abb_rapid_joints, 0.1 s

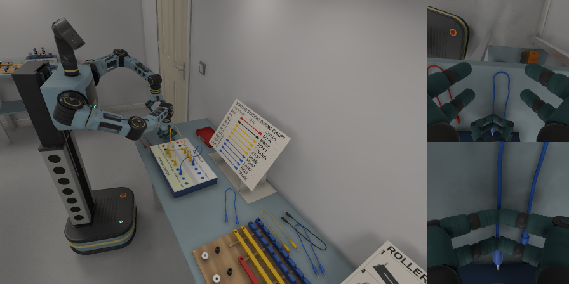R joints 62 -1 -78 62 60 -87 44, 486 52 10, 0 0 -100, 95 30 0, 0, tips 19 -5 109, 19 6 110, -19 6 108, -19 -7 107. L joints 103 61 -114 113 91 -76 -112, 437 254 110, 0 0 -100, 95 30 0, 57, tips 19 37 119, 19 -36 119, -19 -37 119, -19 36 119. Torso joints 692. Base. Camera 403 -1167 862, 26 77 -58, 96 -25 9
T_ROB_R: MoveAbsJ [62.4,-1.2,-77.8,62.1,59.7,-87.3,43.7], vmax, fine, tool0;
T_ROB_R: g_MoveTo 0.0;
T_ROB_R: Set_thumb [18.6,-5.1,109.0];
T_ROB_R: Set_index [18.6,6.5,109.6];
T_ROB_R: Set_middle [-18.6,6.0,107.6];
T_ROB_R: Set_ring [-18.6,-6.6,107.4];
T_ROB_L: MoveAbsJ [103.1,61.0,-114.0,113.1,90.8,-76.0,-111.7], vmax, fine, tool0;
T_ROB_L: g_MoveTo 56.8;
T_ROB_L: Set_thumb [18.6,36.7,118.6];
T_ROB_L: Set_index [18.6,-36.3,118.9];
T_ROB_L: Set_middle [-18.6,-36.5,119.0];
T_ROB_L: Set_ring [-18.6,36.3,118.8];
Set_torso [692.1];
Set_base [0.0,0.0,0.0];

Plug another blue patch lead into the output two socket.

T_ROB_R: MoveAbsJ [62.6,-1.2,-77.7,62.3,59.9,-87.7,43.8], vmax, fine, tool0;
T_ROB_R: g_MoveTo 0.3;
T_ROB_R: Set_thumb [18.6,2.0,103.3];
T_ROB_R: Set_index [18.6,-4.7,100.4];
T_ROB_R: Set_middle [-18.6,-2.2,101.3];
T_ROB_R: Set_ring [-18.6,1.5,101.2];
T_ROB_L: g_MoveTo 56.5;
T_ROB_L: Set_thumb [18.6,36.9,118.6];
T_ROB_L: Set_index [18.6,-36.6,119.0];
T_ROB_L: Set_middle [-18.6,-36.7,118.5];
T_ROB_L: Set_ring [-18.6,36.1,118.8];
Set_base [-0.2,-0.2,0.0];
